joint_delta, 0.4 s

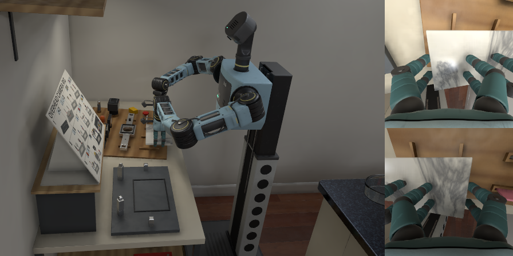R joints 36 73 -54 124 -103 74 -40, 372 -240 90, 1 22 -97, -6 -97 -22, 61, tips 19 -38 131, 19 40 131, -19 40 131, -19 -38 131. L joints 67 8 -87 93 -111 78 -10, 382 -105 90, -1 -23 -97, -6 -97 23, 62, tips 19 38 131, 19 -39 131, -19 -40 131, -19 38 131. Torso joints 731. Base. Camera 561 1454 978, -19 -87 -46, -98 17 9

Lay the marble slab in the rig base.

R549350476483442577595485t500500500i500473495m500473496r500499500 L503621518594523499471485t500500500i500525495m500527495r500500500
